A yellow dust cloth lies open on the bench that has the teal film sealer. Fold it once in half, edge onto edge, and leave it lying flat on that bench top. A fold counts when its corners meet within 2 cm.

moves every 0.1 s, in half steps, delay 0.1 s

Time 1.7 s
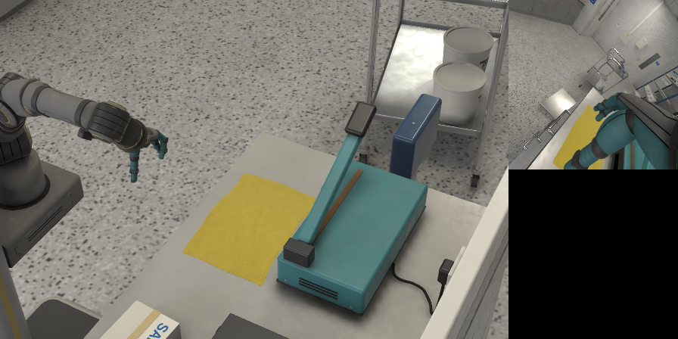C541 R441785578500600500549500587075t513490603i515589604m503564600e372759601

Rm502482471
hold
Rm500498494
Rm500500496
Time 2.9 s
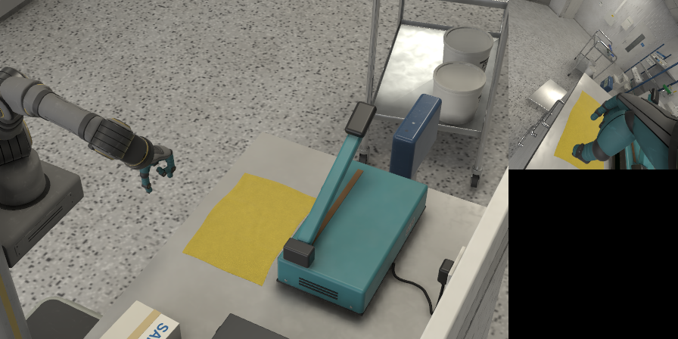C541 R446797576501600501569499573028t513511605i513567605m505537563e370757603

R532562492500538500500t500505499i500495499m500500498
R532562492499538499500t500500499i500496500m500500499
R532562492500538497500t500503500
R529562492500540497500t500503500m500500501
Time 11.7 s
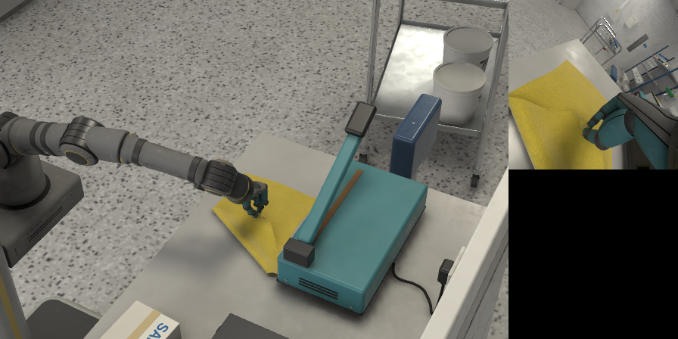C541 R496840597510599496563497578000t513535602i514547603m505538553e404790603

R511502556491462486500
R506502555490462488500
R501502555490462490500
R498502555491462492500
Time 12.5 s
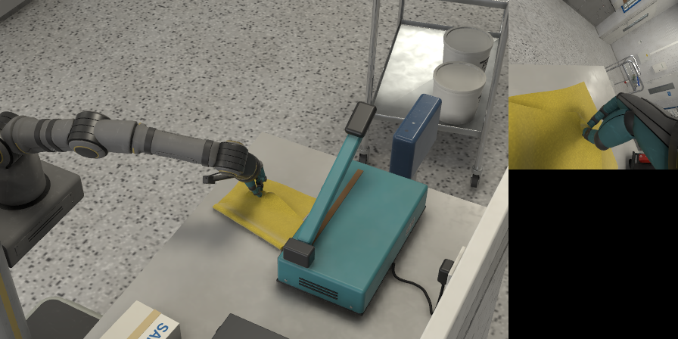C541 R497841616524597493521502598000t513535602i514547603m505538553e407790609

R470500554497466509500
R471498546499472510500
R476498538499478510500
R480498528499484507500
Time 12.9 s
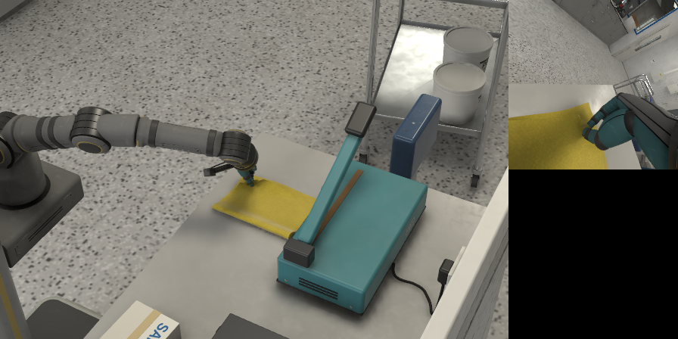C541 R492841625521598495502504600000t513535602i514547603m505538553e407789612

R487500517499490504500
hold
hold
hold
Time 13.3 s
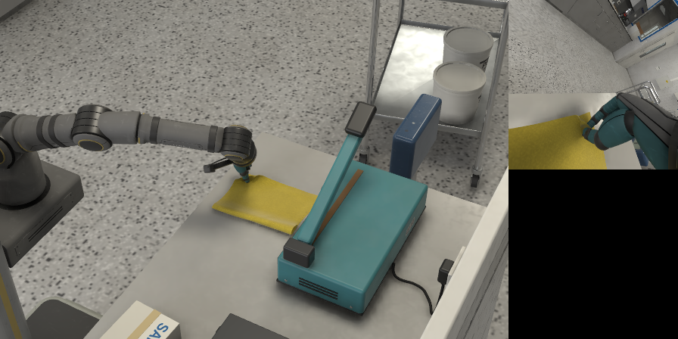C541 R490841627518598496496505600000t513535602i514547603m505538553e408789613

hold
hold
hold
hold
hold
R500498503
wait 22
Rt500501500i500497500m500500501
Rt500496501i500502501m500498503
Rt499491502i499506502m500500505
Rt500490502i499508502m500499506
hold
Rm500500502
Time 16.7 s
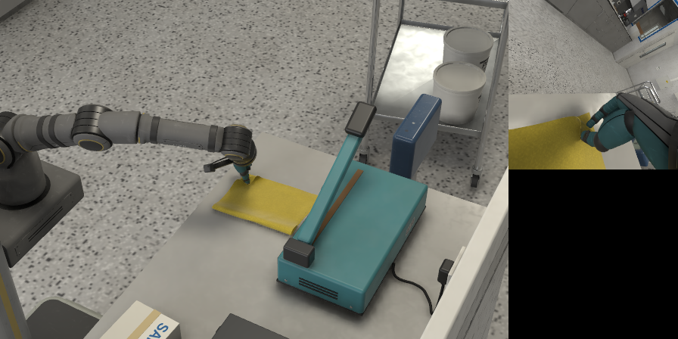C541 R490841627518598496496505600003t513528604i513552605m506537557e408789614

Rt500498500i500501500m500500502
hold
Rm500500502
Rm500500502
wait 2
R502500507
R506500520
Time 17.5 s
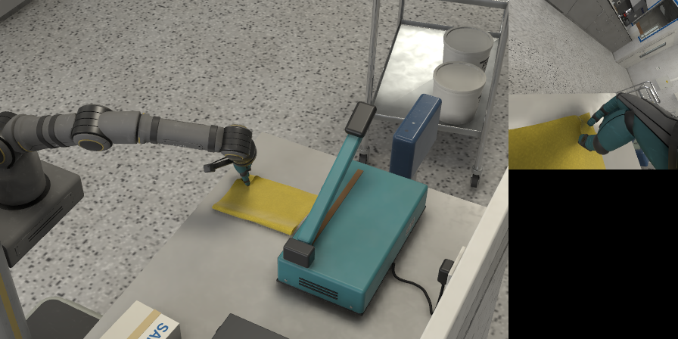C541 R490841627518598496496505600009t513524604i513555606m506536562e408789614

R507502528
R503504530501500501500
R495504528502500504500
R492504526503500506500
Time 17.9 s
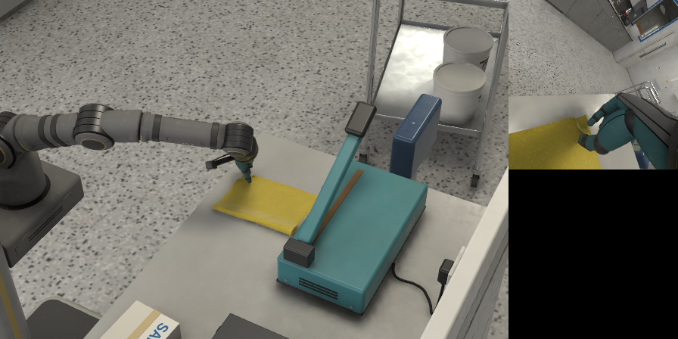C541 R490841631518598496496505600009t513524604i513555606m506536562e409789615

R494504524502500507500
R494502524502500507500
R495504520
R496506513502500504500
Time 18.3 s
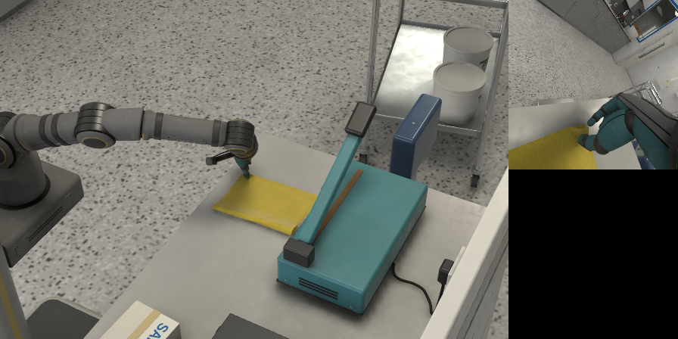C541 R489842635514599497496503600009t513524604i513555606m506536562e409790617

R497506506
hold
hold
hold
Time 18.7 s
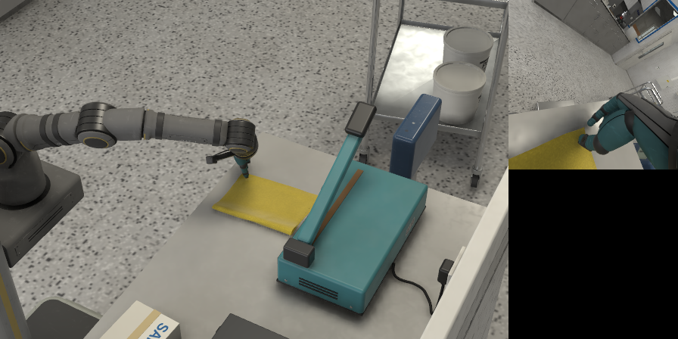C541 R489843637513599498496502600009t513524604i513555606m506536562e409790617

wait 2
Ri500501499
hold
R500494500
R499482501t500496500i500504500
R497466503500506503500t500490500i500509500
R493452505503512506500t500485500i500514501
R487438502503522511500t500482500i500517500
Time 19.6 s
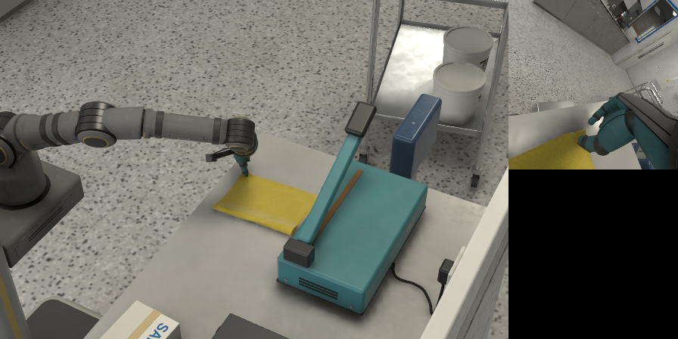C541 R488840637512599498496502600014t513521604i513558605m506536562e409789617

R481428496503530514500t500481500i500518500
R477424490505536515500t500481499i500518499
R475426483505538515500t500484499i500515499
R472428471505540510500
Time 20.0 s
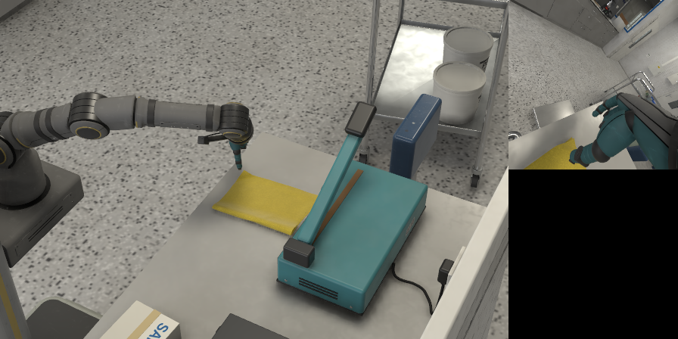C541 R486829636505600499512501599046t513500605i513580605m506536562e405782616

R470430467502540504500e444432478
R470438464500536503500e444438481
R473450467499528501500
R480462471500522500500
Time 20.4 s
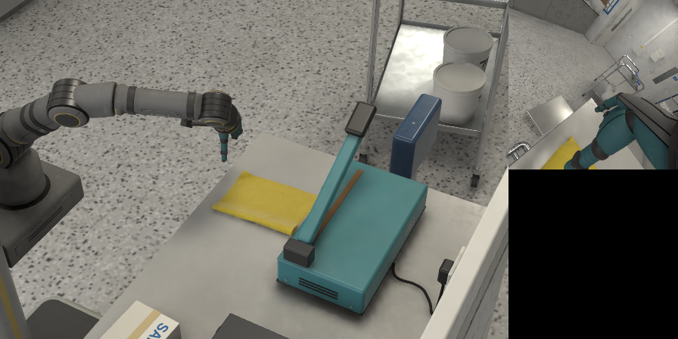C541 R481817631500600500535500594060t513490603i513589604m506536562e396770613

R486474479500516500500
R492484488
hold
hold
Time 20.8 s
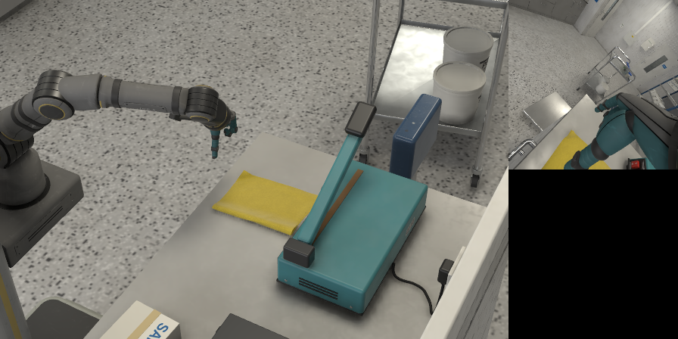C541 R478811626500600500545500589060t513490603i513589604m506536562e391765612

hold
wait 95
R506504500499498499500t500510501i500490501
R510508498498494496500t500515501i500485501
R518516498497488494500t500515501i500485501
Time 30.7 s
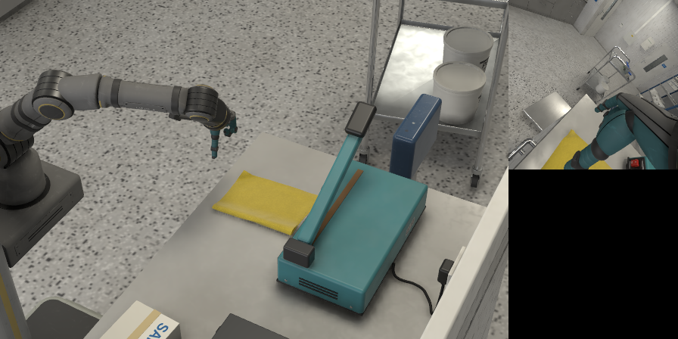C541 R478811626500600500545500589058t513491604i513587604m506536562e391765612

R523522496495482493500t500512500i500487500
R525526496495480493500t500512500i500487500
R525526496495480490500t500513500i500488500
R524528498495480490500t500512500i500488500
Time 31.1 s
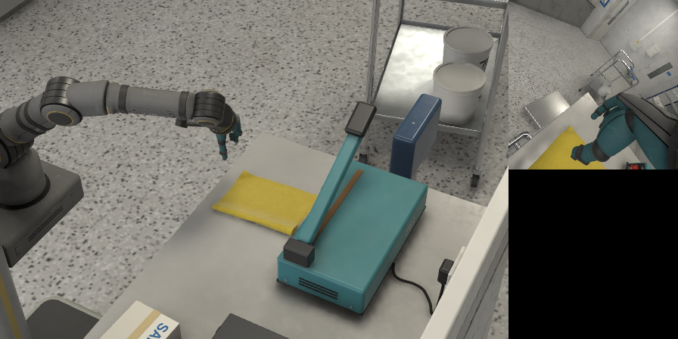C541 R481815625504600498537501593031t513508605i513568605m506536562e396770612

R523528496495478490500t500509500i500488500
R521530498495478490500t500509500i500495500
R520532499495478490500t500508500i500495500
R518532501494478489500t500504500i500497500
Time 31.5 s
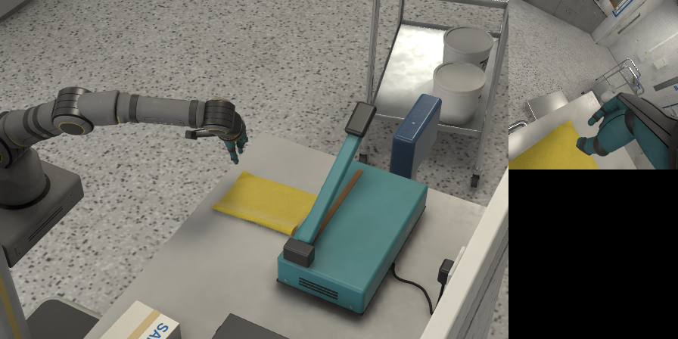C541 R486820624510599496525501597013t513520605i513555605m506536562e400776611

R516534501493476490500i500498500
R514534502493476490500t500504499i501494499
R511536502494476489500t500502500i500499500
R510536504494476489500t500504499i500496499
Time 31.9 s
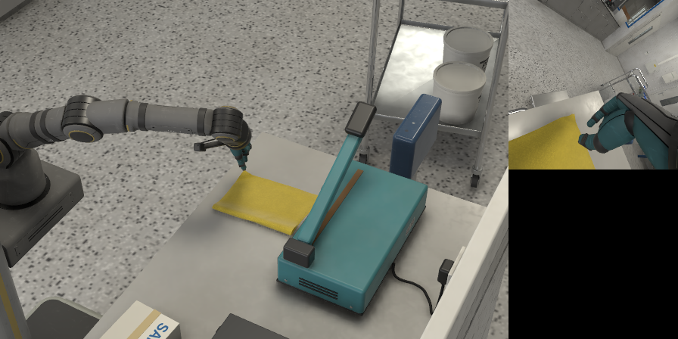C541 R489826624516599495511504599007t513525605i513552605m506536562e404782612

R506536505495476490500t499500500i500502500
R505538507497482494500t500499500i500501500
R503538506499490499500t500499500
R500538506500496503500
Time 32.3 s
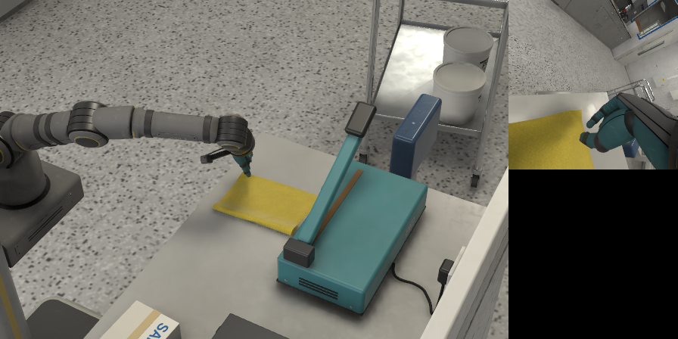C541 R490832625523597495497506600004t513527604i513551605m506536562e406786612

R499536507
R496532507502500504500
R496524507502500504500
R496516513500500506500
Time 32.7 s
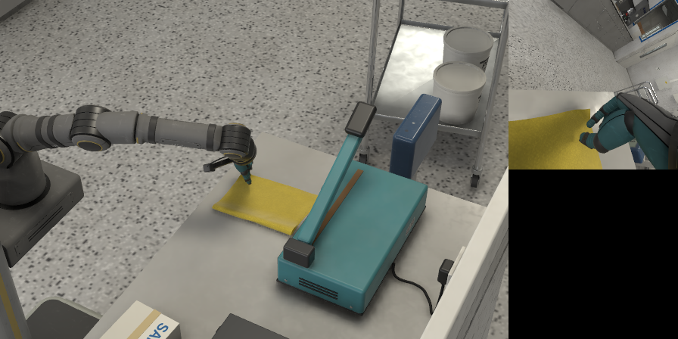C541 R490839626521598495496506600004t513527604i513551605m506536562e407788612

R495510520502500507500
R492506526502500507500
R492504526503500508500
R494502524502500507500
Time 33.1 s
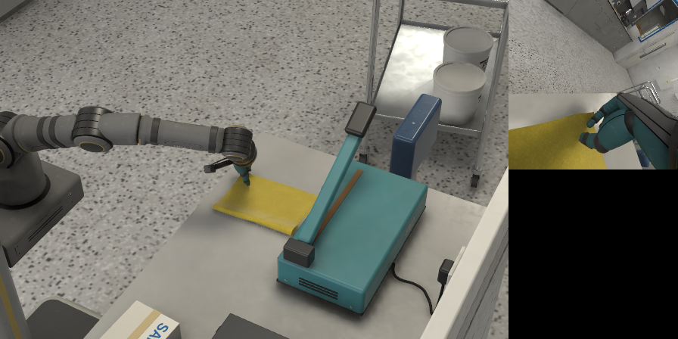C541 R489841628517598496495505600004t513527604i513551605m506536562e408790613

R496504519
R498504511502500504500
R497506506
hold
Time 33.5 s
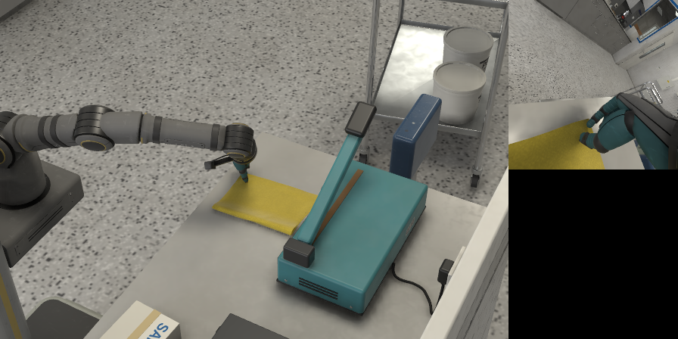C541 R488842631514599497495503600004t513527604i513551605m506536562e409790615

hold
hold
hold
Ri500501500
Ri499501501
Ri499502501
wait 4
R500492503
R499482504500502500500t500497500i499505500
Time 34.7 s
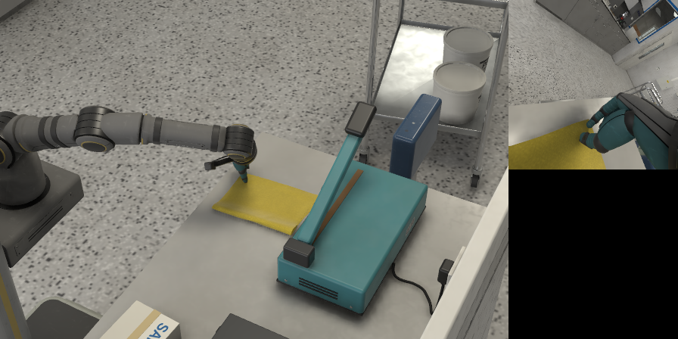C541 R488842632513599498495503600004t513527604i513551606m506536562e409790614

R497468506500506503500t500491500i500511499
R493456505502512507500t500486500i500513499
R487440502503522511500t500483501i500516500
R481428496505530515500t500481500i500517500
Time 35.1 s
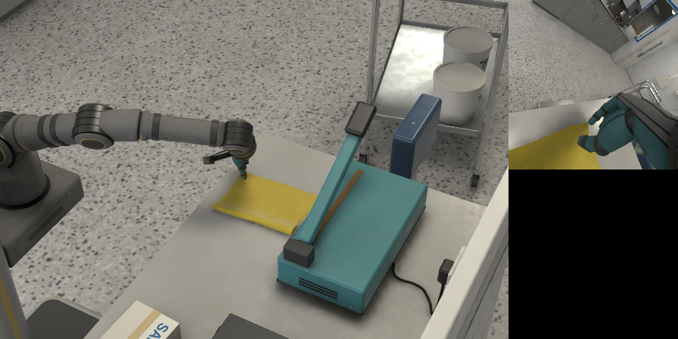C541 R488838632512599498498502600015t513520604i513560605m506536562e408788615

R477424490506536517500t500481500i500518500
R474426484505538515500t500481499i500516499
R472428483503540511500t500485498i500513498
R471430481502540504500
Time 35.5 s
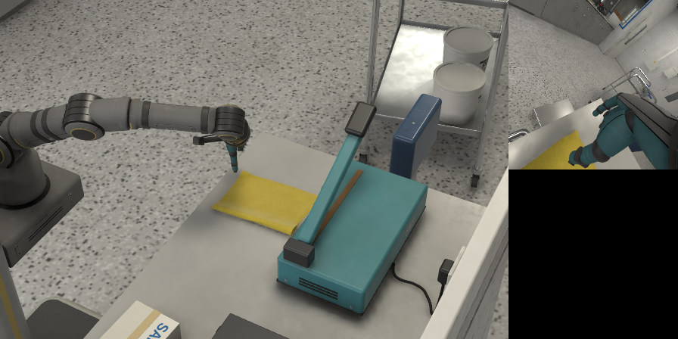C541 R484826631502600499518500598048t513498605i512581605m506536562e403780613

R472438483501536501500
R477450484500530500500
R484464488500522500500
R488474492500516500500
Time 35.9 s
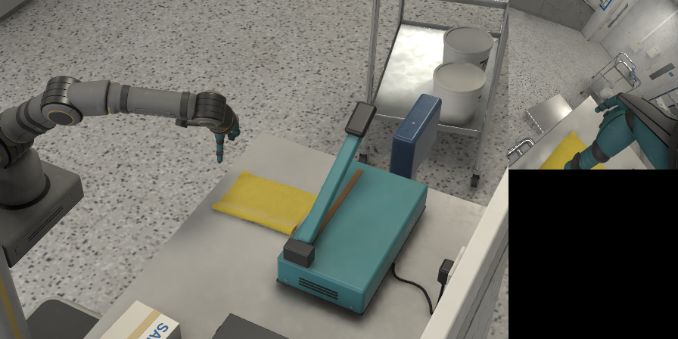C541 R479815627500600500539500592060t513489603i512588604m506536562e394768612

R493484496
hold
hold
hold
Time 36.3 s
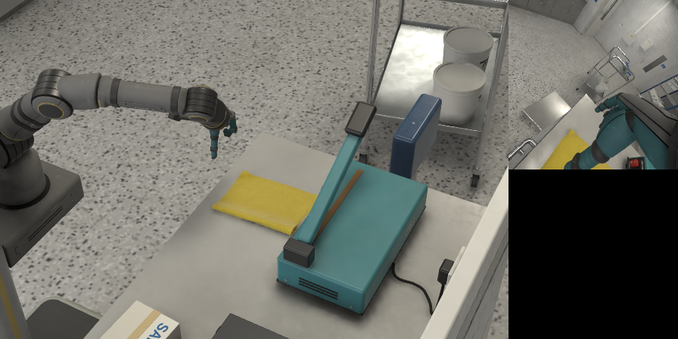C541 R478811626501600500546500589061t513489603i512588603m506536562e391765613

hold
hold
hold
hold
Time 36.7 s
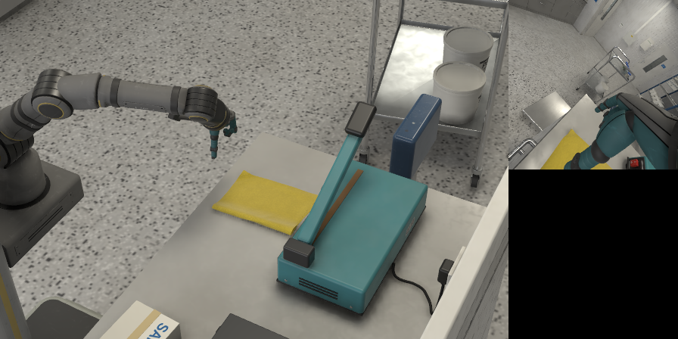C541 R478811626500600500546500589061t513489603i512588603m506536562e391765613

hold
hold
hold
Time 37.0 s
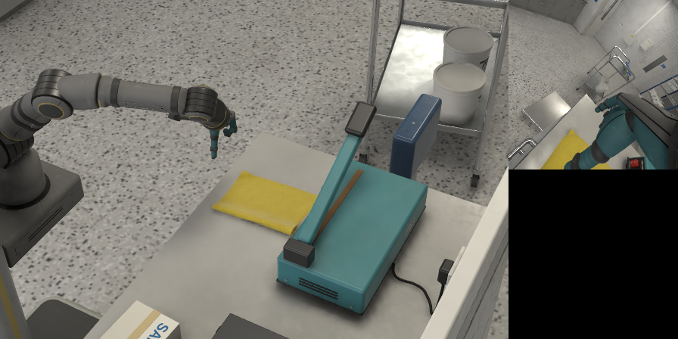C541 R478811626500600500545500589061t513489603i512588603m506536562e391765613

hold
hold
hold
hold
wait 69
done
